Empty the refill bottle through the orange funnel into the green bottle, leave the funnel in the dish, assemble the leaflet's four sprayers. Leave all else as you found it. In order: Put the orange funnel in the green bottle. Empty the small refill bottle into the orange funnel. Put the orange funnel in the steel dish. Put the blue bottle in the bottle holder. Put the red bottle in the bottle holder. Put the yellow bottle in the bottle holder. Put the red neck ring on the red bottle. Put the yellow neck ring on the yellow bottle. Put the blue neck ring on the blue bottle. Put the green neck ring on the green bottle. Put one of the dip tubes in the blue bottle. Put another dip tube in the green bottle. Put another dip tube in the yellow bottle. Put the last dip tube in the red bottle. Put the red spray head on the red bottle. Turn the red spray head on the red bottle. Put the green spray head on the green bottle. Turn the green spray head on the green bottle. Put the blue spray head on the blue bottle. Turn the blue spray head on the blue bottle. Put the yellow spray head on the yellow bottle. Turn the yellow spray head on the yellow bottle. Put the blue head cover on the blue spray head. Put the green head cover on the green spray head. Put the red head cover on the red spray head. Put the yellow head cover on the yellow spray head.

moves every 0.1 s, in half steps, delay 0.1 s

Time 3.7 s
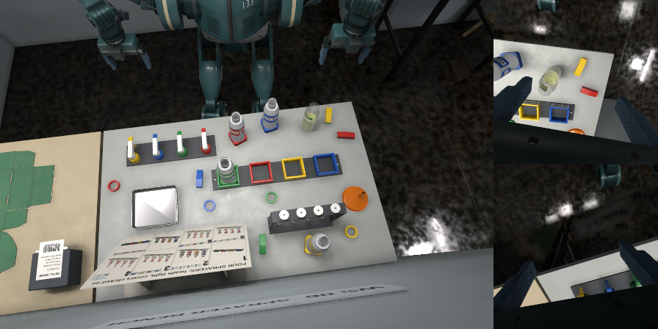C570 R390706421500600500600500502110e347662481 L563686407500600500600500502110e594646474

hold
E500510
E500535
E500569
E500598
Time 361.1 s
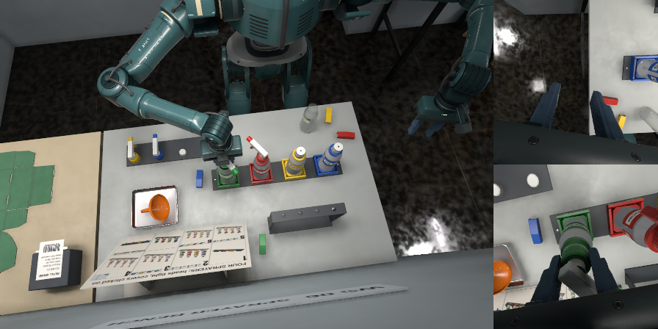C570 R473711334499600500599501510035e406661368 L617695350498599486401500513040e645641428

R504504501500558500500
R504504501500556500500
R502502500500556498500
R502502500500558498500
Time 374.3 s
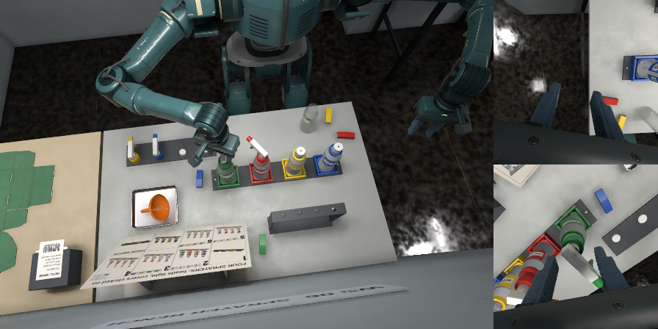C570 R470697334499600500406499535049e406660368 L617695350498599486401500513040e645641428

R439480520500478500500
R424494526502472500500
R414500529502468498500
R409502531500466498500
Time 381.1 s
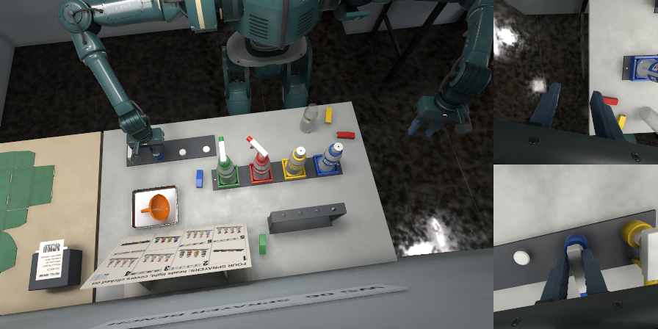C570 R407742356500600500401500488020e379648414 L617695350498599486401500513040e645641428

hold
R500500500500500500493
hold
R500500500500500500493
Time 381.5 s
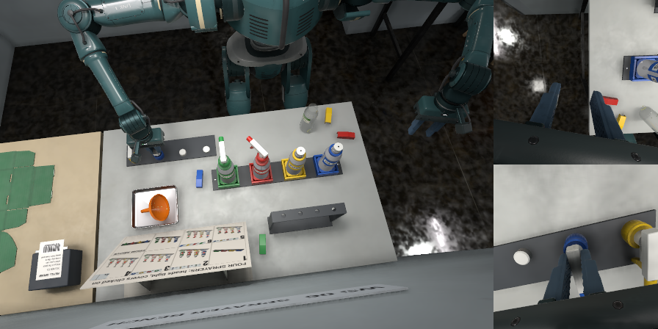C570 R407742356500600500401500488015e379648414 L617695350498599486401500513040e645641428

hold
hold
hold
hold
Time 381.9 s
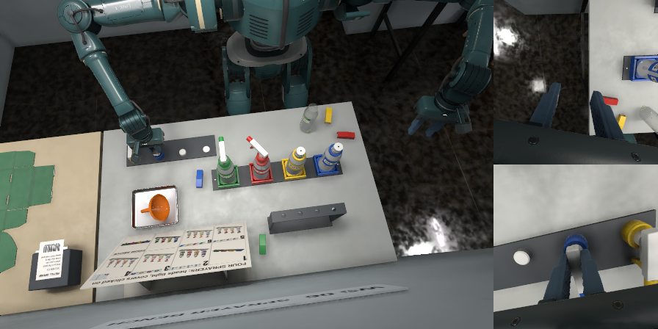C570 R407742356500600500401500488015e379648414 L617695350498599486401500513040e645641428

hold
hold
hold
hold
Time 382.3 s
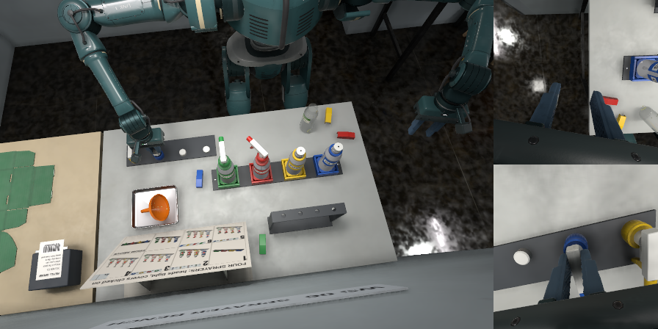C570 R407742356500600500401500488015e379648414 L617695350498599486401500513040e645641428

hold
hold
hold
hold
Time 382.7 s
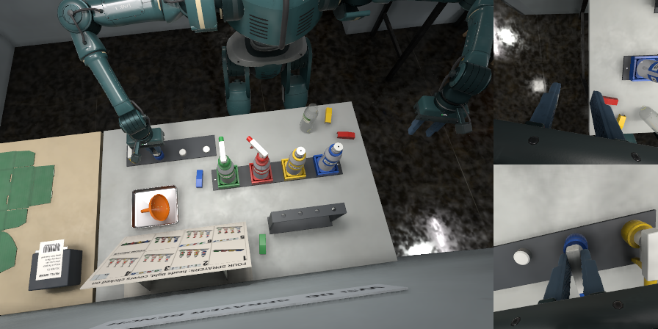C570 R407742356500600500401500488015e379648414 L617695350498599486401500513040e645641428

hold
hold
hold
hold
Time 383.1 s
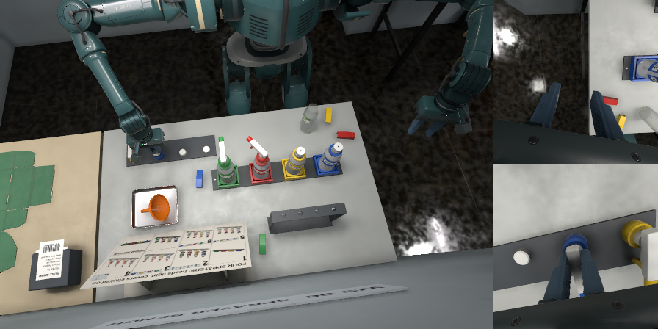C570 R407742356500600500401500488015e379648414 L617695350498599486401500513040e645641428

hold
hold
hold
hold
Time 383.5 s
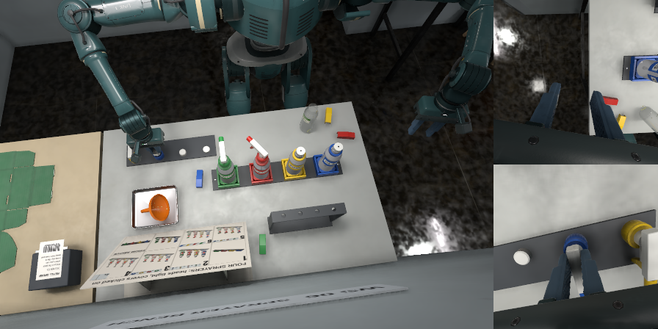C570 R407742356500600500401500488015e379648414 L617695350498599486401500513040e645641428

hold
R500498500
R500496500
R500490500
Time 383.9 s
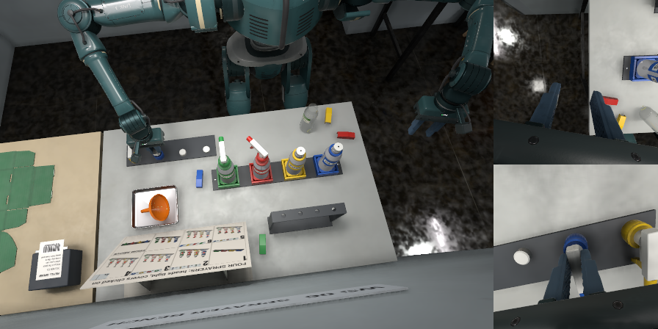C570 R407742356500600500401500488015e379648414 L617695350498599486401500513040e645641428

R500484500
R500476500
R500468500
R502458502500498500500
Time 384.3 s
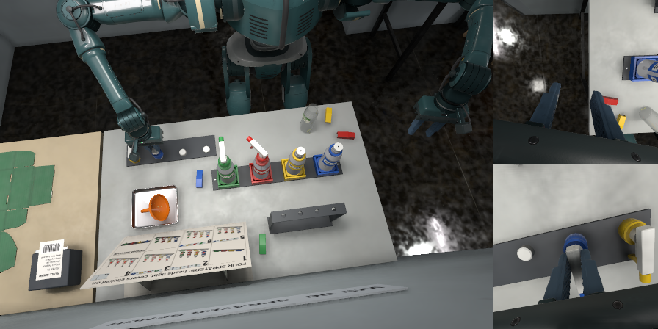C570 R407738356500600500401500488015e379646415 L617695350498599486401500513040e645641428

R504450502500496500500
R510442501500490500500
R518438498500484500500
R529434496500474500500
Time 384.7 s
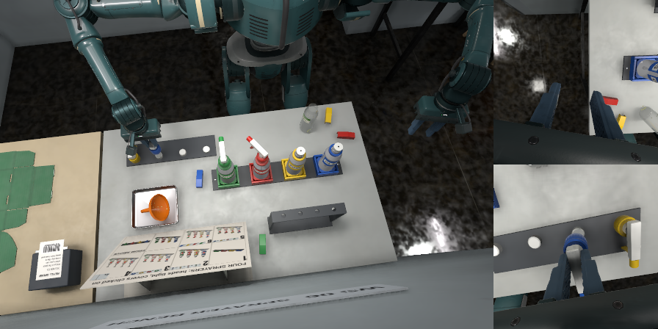C570 R408727357500600500402500483015e378643419 L617695350498599486401500513040e645641428

R541430495502466500500
R549426494502458500500
R553426495500452500500
R557430495500448500500
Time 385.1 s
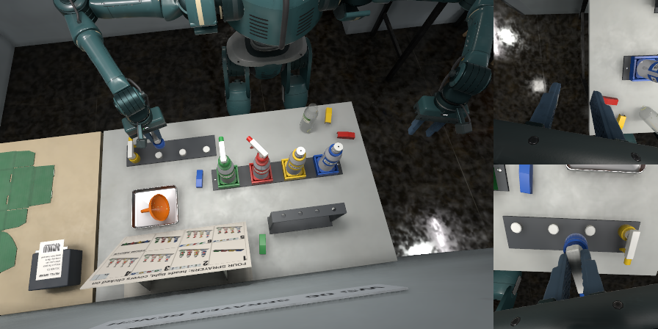C570 R417712356500600500410500457015e378642419 L617695350498599486401500513040e645641428

R559434496500448500500
R561436494502450498500
R564438492502450498500
R566442490500450500500e517520432
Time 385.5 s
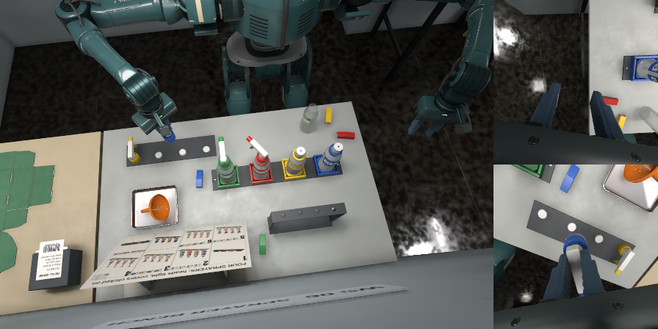C570 R430697355500600500432500427015e379646412 L617695350498599486401500513040e645641428

R568448487500450500500
R570452487500448500500
R572458487500448500500e537512416
R578466486500450500500
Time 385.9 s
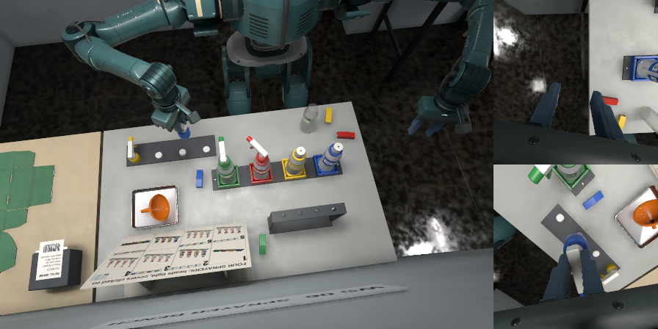C570 R445686352500600500464500407015e384650396 L617695350498599486401500513040e645641428

R582476488500450500500e549500418
R588486493500450498500e552484426
R589494497500450500500e551474432
R591500498500450500500e557470433
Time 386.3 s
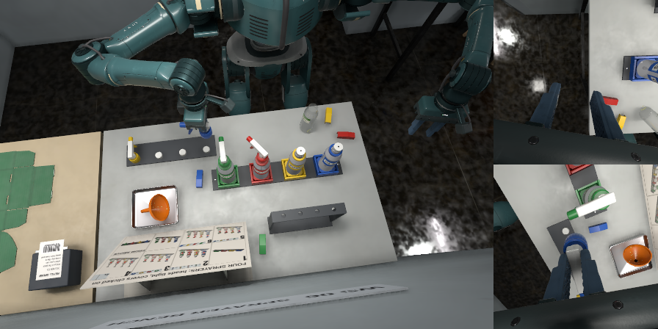C570 R462682350500600500501500400015e394650379 L617694350498599486401500513040e645641428

R593500498500450498500e565478436
R595498498500450498500e568472442
R593502498500450500500
R591502498500450500500
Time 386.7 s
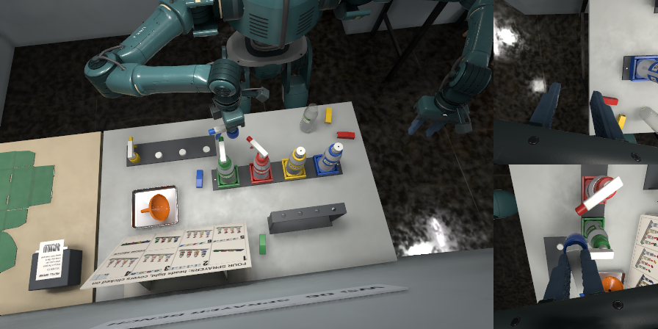C570 R482682350499600500537501407015e408644365 L617695350498599486401500513040e645641428

R589502497500450498500e580494456
R589500497500450498500
R591498496498448498500
R591500496498448500500
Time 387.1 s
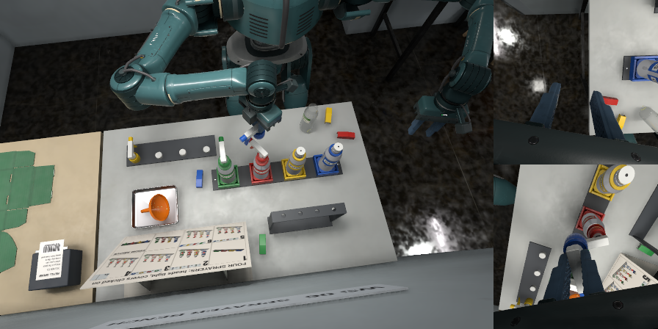C570 R501682349499600501569501427015e426642355 L617695350498599486401500513040e645641428

R591502498500450500500
R591502500500450498500
R589504499500450498500
R589506497500450498500
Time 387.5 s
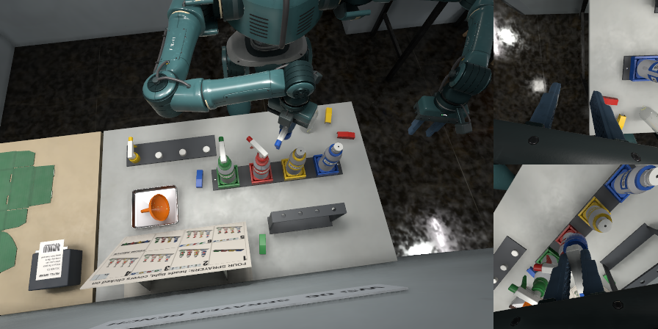C570 R520682349500600500591501458015e445642349 L617695350498599486401500513040e645641428

R589508495498450500500
R589510495498450500500
R588512493500450500500
R588514493500450498500
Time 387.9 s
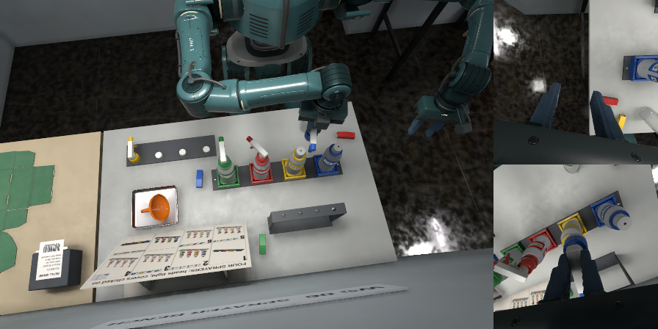C570 R539684348499600500600501494015e464642349 L617695350498599486401500513040e645641428

R585516495498452498500
R573516495498458498500
R559518496500466500500
R543520495500476500500
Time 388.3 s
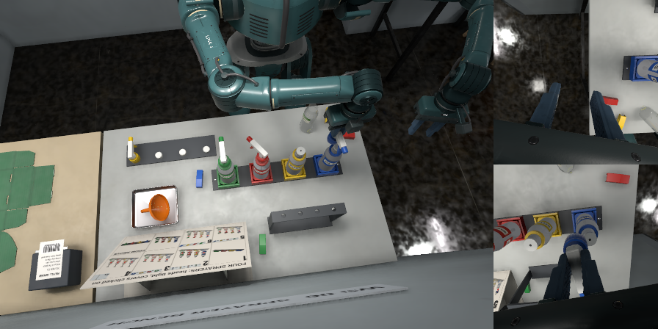C570 R556687346499600500596500527015e481642353 L618695350498599486401500513040e645641428

R529520498498484498500
R514518498498492498500
R504516499
R500512500
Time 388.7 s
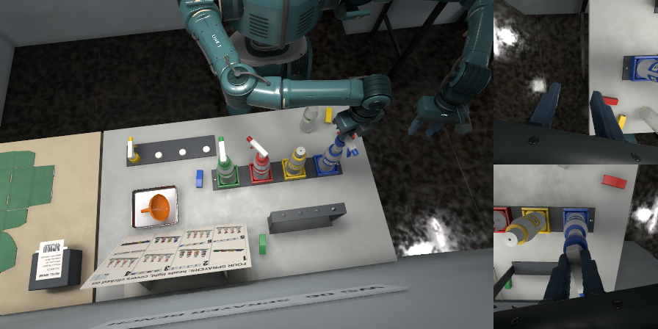C570 R561692346500600500593500536015e487644356 L617695350498599486401500513040e645641428

R500506500
R500502500
hold
hold
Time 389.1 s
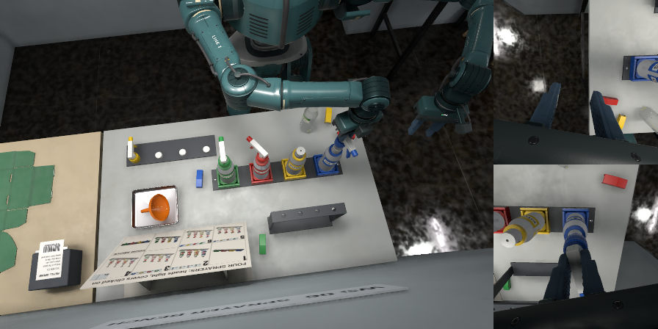C570 R562693346500600500593500536015e487644356 L617695350498599486401500513040e645641428

hold
hold
hold
hold
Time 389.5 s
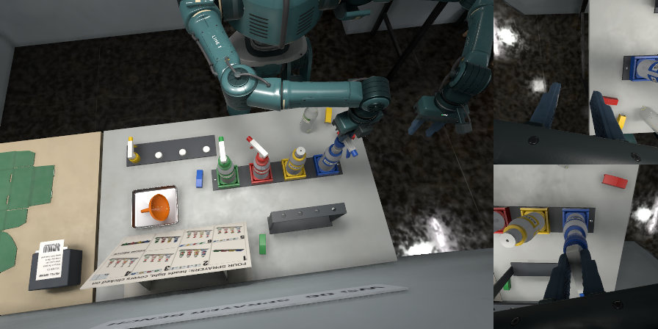C570 R561693346500600500593500536015e487644356 L617695350498599486401500513040e645641428

hold
hold
hold
hold
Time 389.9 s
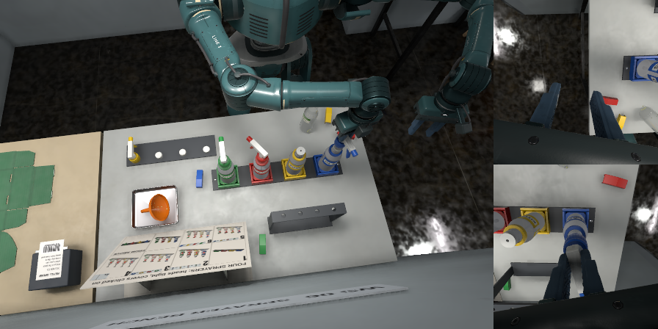C570 R561693346500600500593500536015e487644356 L617695350498599486401500513040e645641428

hold
hold
hold
hold
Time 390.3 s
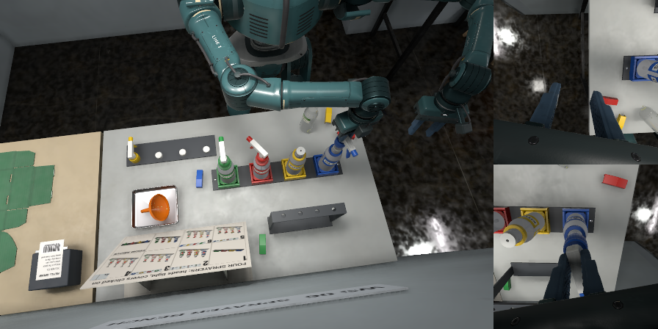C570 R561693346500600500593500536015e487644355 L617695350498599486401500513040e645641428

hold
hold
hold
hold
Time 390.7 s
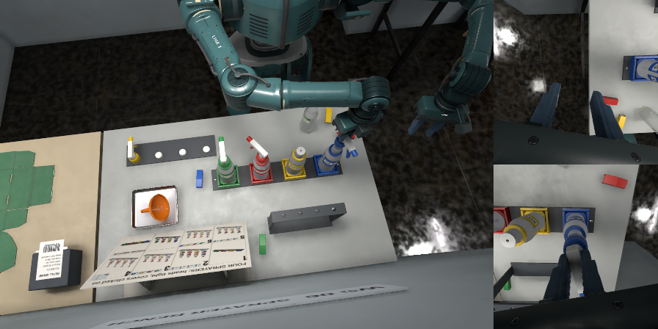C570 R561693346500600500593500536015e487644355 L617695350498599486401500513040e645641428

hold
hold
hold
hold
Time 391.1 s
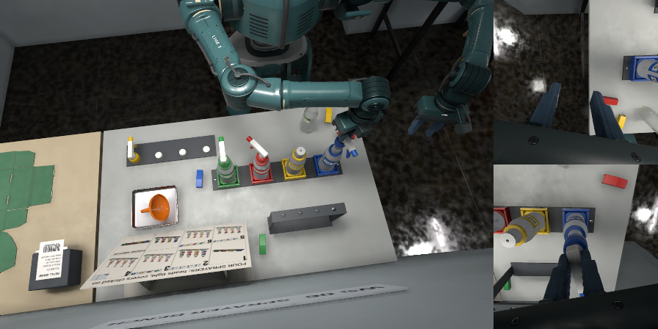C570 R561693346500600500593500536015e487644355 L617695350498599486401500513040e645641428

hold
hold
hold
hold
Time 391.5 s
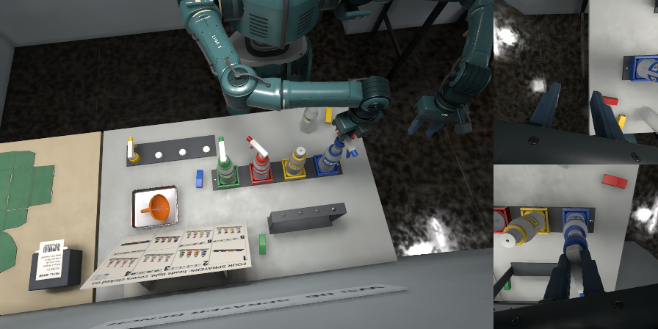C570 R561693346500600500593500536015e487644356 L617695350498599486401500513040e645641428

hold
hold
hold
hold
